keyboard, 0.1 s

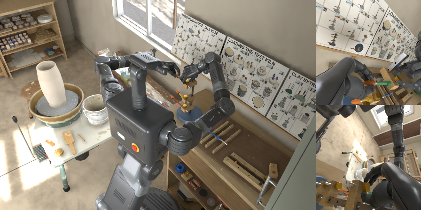R 179 1003 1327, -13 89 44, -96 0 -27, 23, tips 15 28 124, 24 67 125, 7 66 125, -9 40 65, -21 39 58. L 117 1032 1424, 49 34 -80, -86 0 -52, 8, tips 15 -35 125, 23 -58 125, 6 -59 126, -10 -43 56, -22 -42 51. Base. Camera 1315, 0 67 74, 100 0 0

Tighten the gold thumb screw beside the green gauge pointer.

R> d1 s1 q1 x5 thumb 0 2 0 middle 0 -2 0 L> x8
